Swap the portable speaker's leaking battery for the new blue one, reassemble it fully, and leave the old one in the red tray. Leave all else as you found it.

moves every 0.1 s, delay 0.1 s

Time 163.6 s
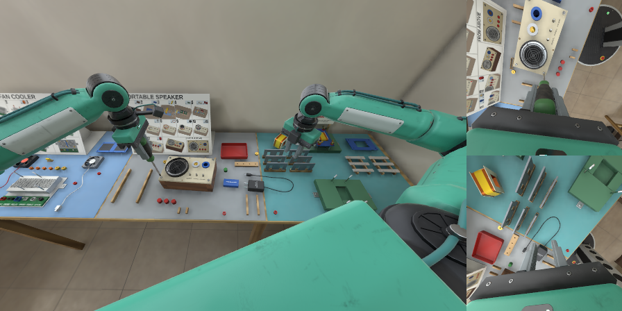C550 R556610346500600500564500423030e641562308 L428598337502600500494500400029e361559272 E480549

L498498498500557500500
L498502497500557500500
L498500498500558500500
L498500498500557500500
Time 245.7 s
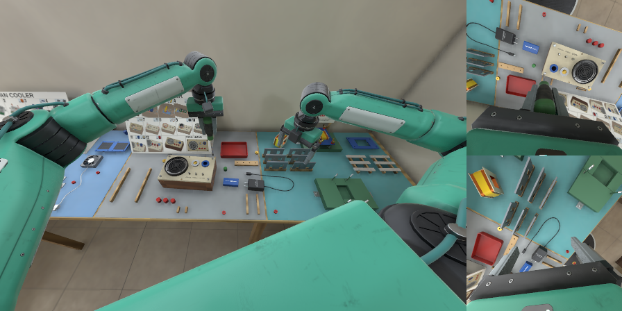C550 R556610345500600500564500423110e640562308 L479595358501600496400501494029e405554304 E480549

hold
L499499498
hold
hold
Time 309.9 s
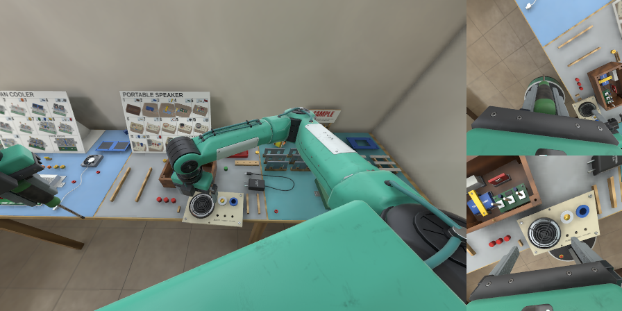C550 R471626309500600501597501474110e554580350 L387587291498600502568500573029e340555213 E480549

hold
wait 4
R502499500499501500500
hold
hold
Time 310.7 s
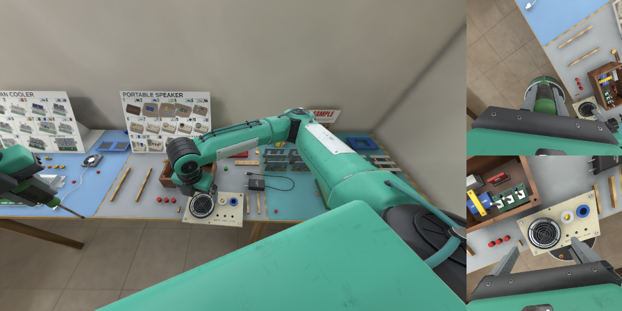C550 R471626309500600500596500473110e554580350 L387587291498600502568500573029e341555213 E480549

hold
R501508499500500500496
R501518499500500499500
R501527499e500511497
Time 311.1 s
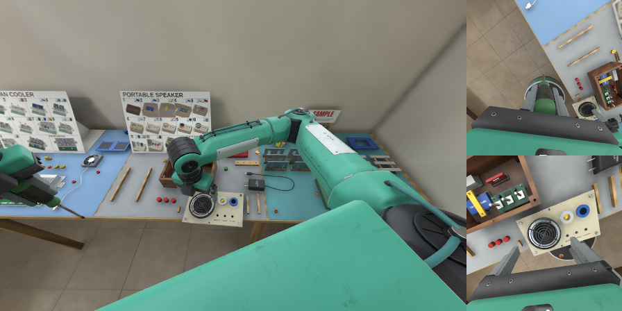C550 R471627309500600500596500473106e554581350 L387587291498600502568500573029e340555213 E480549

R501531498500501500500
R502527498500501500500
R502521499
R501516500
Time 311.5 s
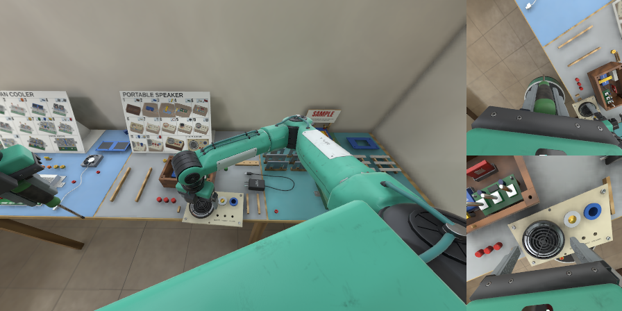C550 R471641309501600499596499472106e555588348 L387587291498600502568500573029e340555213 E480549

R501512500
R501507499
hold
hold
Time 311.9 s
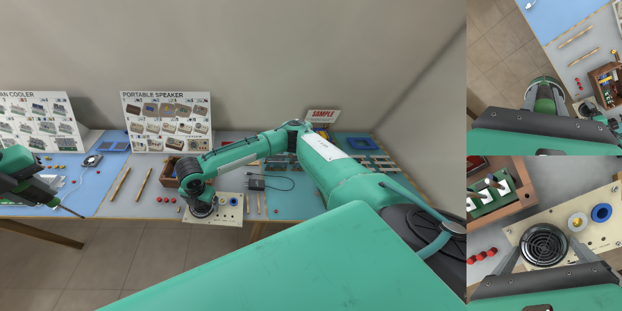C550 R471645309501600499596499472106e555590347 L387587291498600502568500573029e340555213 E480549

hold
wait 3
R501499500500500500497
R500499500500500500509
R500499499500500500497
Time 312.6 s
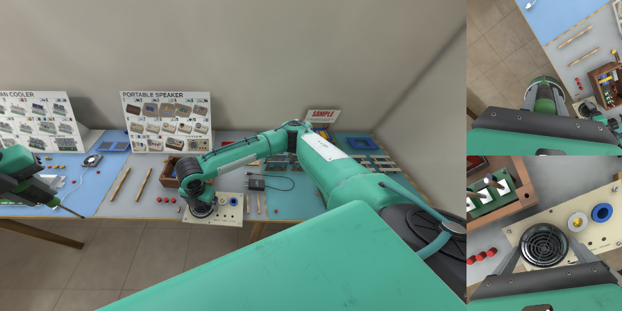C550 R471645309501600499596499472104e555590347 L387587291498600502568500573029e340555213 E480549

hold
R501499499500500500497
hold
R501500500500500500497
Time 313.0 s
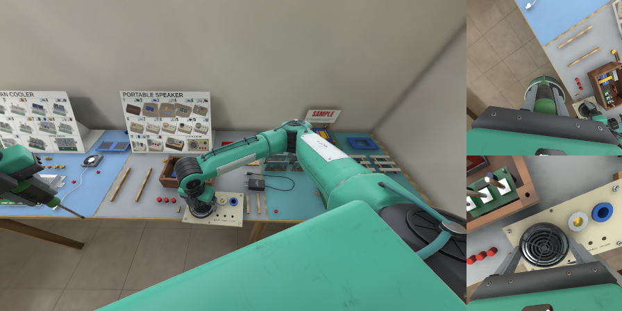C550 R471645309501600499596498472096e555590348 L387587291498600502568500573029e340555213 E480549

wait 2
R501500500501500501490
hold
R501499500500500500500
hold
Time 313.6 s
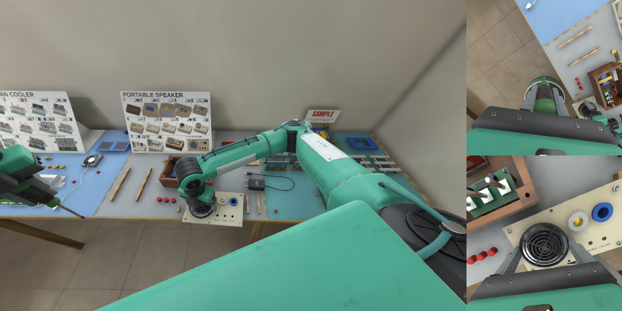C550 R471645309501600500596499472095e555590348 L387587291498600502568500573029e340555213 E480549

R501498499
R501497499
R501496499
R502495499
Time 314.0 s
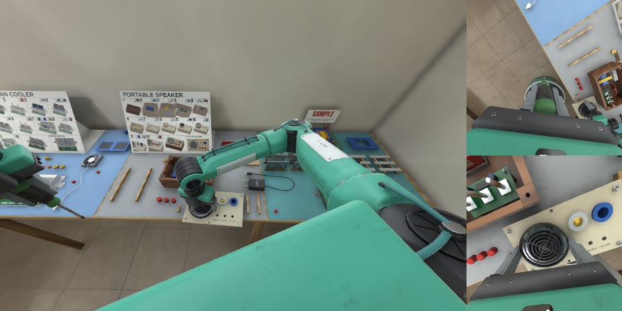C550 R471645309501600499596499472095e555590347 L387587291498600502568500573029e340555213 E480549

R502490499
R501484499
R501478499
R501474499
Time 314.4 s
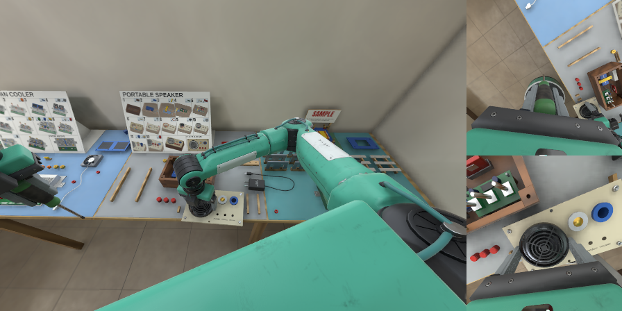C550 R471641309501600499596499472095e555588348 L387587291498600502568500573029e340555213 E480549

R501472500
R501473500
R501475500
R500475500
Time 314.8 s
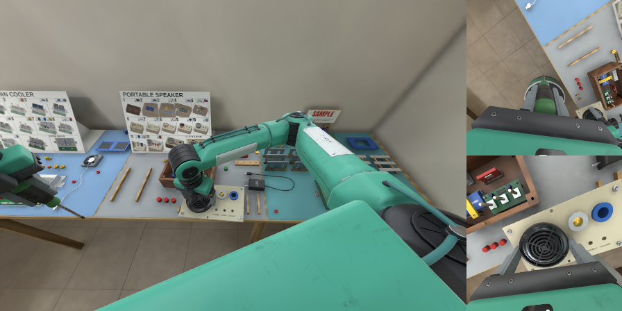C550 R471631309501600500596499472095e554583350 L387587291498600502568500573029e341555213 E480549

R498475502
R495475505
R491478510
R486481516
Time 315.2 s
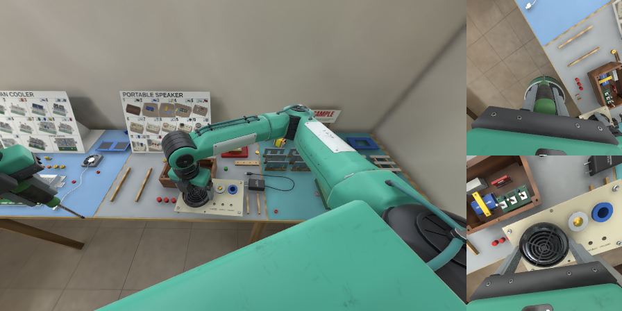C550 R469621310501600500596499472095e552577351 L387587291498600502568500573029e340555213 E480549

R479488524
R474493529
R473496530500500501500
R472497531501499501500
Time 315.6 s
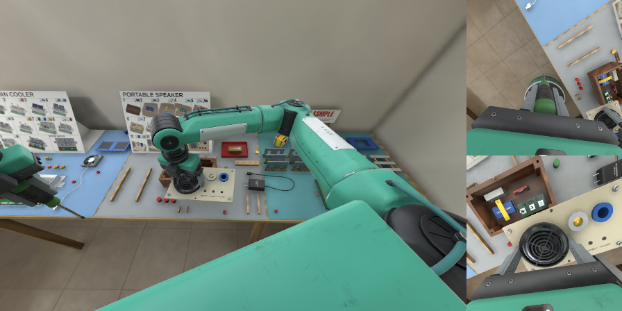C550 R461616320502600499596498472095e546573351 L387587291498600502568500573029e341555213 E480549

R473498532
R473498532
R474499530e480492497
R477502527
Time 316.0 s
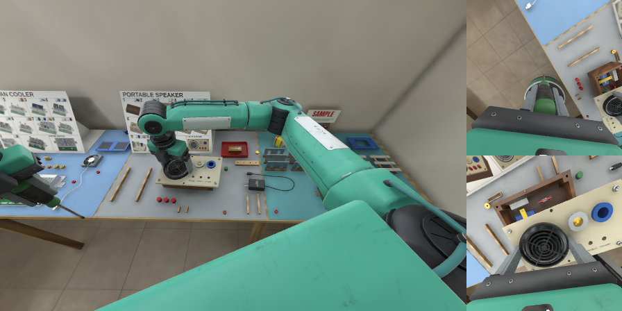C550 R448616334501600499596499473095e539572350 L387587291498600502568500573029e341555213 E480549

R484509518
R492514510
R498516504
R501514501
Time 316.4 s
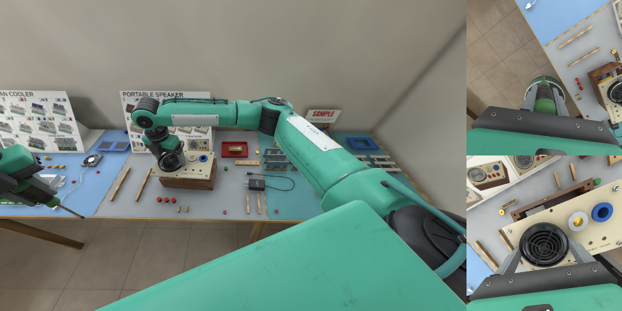C550 R440620342501600500596499473095e533571348 L387587291498600502568500573029e341555213 E480549

R502508499
hold
R501498499
hold
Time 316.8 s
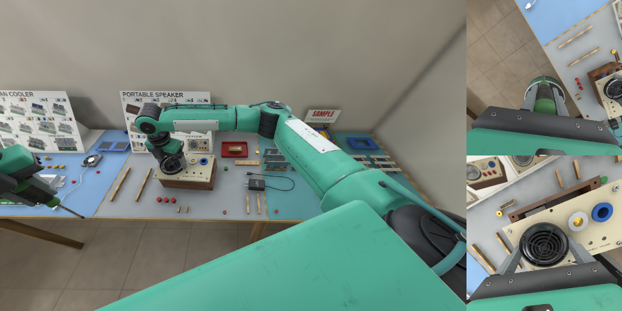C550 R440624343500600500596500473095e533574348 L387587291498600502568500573029e341555213 E480549

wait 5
R502498500
R502499503
R502499505
R502500505
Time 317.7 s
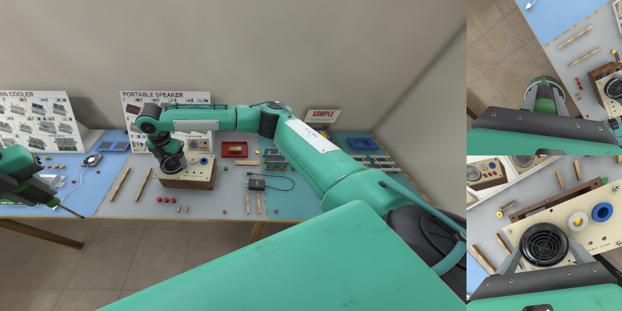C550 R440625344500600500596500473095e533574348 L387587291498600502568500573029e341555213 E480549

R502500504
R502500504
R502500504
R502501504500501500500
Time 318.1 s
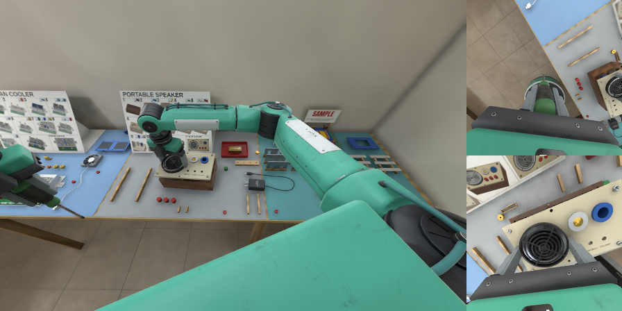C550 R440626346500600500596500473095e533574348 L387587291498600502568500573029e341555213 E480549

R501501504
R501501504
R502501502
R502502501
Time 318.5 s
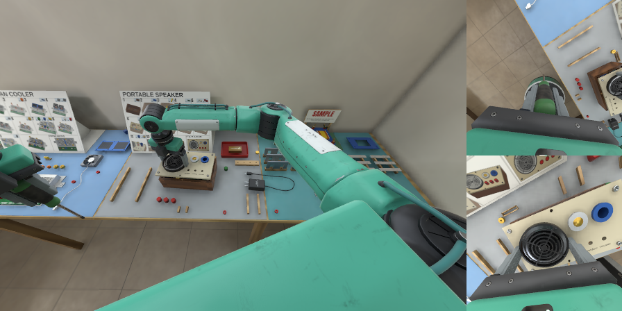C550 R440627348500600500596500472095e533575348 L387587291498600502568500573029e341555213 E480549

R502503500
R501504499
R501503499
R501503499
